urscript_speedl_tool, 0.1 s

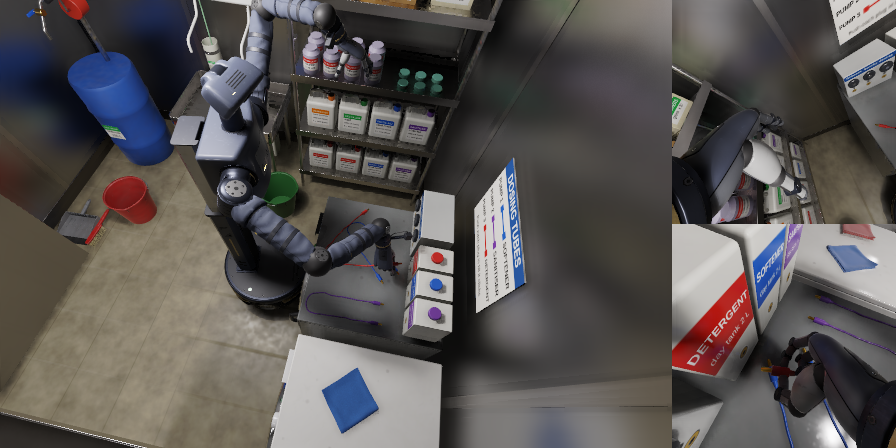R 282 1256 523, 42 89 18, -16 27 -95, 2, tips 17 34 106, 23 57 108, 6 46 62, -10 43 55, -22 42 50. L 90 779 1076, 0 100 0, -100 0 1, 96, tips 15 12 123, 21 -106 124, 4 -106 125, -13 -107 122, -28 -104 102. Base. Camera 1303, 3 87 49, 100 -4 0

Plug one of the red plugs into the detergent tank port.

speedl(in_tool([0.019, 0.008, 0.022, 0.00, 0.00, 0.07]), a=5) # right
rq_move(255) # right
set_thumb([0.000, 0.000, 0.000]) # right
set_index([0.000, 0.000, 0.000]) # right
set_middle([0.000, 0.000, 0.000]) # right
set_ring([0.000, 0.000, 0.000]) # right
set_little([0.000, 0.000, 0.000]) # right
speedl(in_tool([0.000, 0.000, 0.000, 0.00, 0.00, 0.00]), a=5) # left
rq_move(0) # left
set_thumb([0.000, 0.000, 0.000]) # left
set_index([0.000, 0.000, 0.000]) # left
set_middle([0.000, 0.000, 0.000]) # left
set_ring([0.000, 0.000, 0.000]) # left
set_little([0.000, 0.000, 0.000]) # left
set_base([0.000, 0.000, 0.00])
